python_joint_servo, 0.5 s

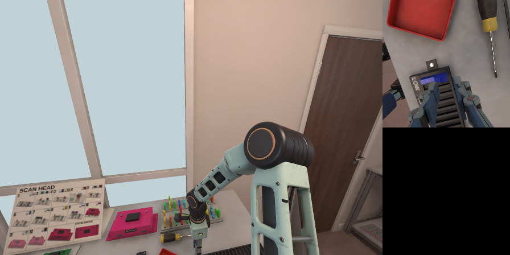R joints 34 30 42 129 -38 33 -53, 396 17 89, 0 0 -100, 100 -1 0, 26. Torso joints 453. Base. Camera 12 117 757, 94 -18 -28, -19 -98 0
arm.servo_j([0.591, 0.527, 0.730, 2.252, -0.660, 0.584, -0.919])
arm.gripper.move(0.026)
torso.move(0.453)
base.move(0.000, 0.000, 0.000)

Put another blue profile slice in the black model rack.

arm.servo_j([0.545, 0.599, 0.778, 1.957, -0.573, 0.822, -1.008])
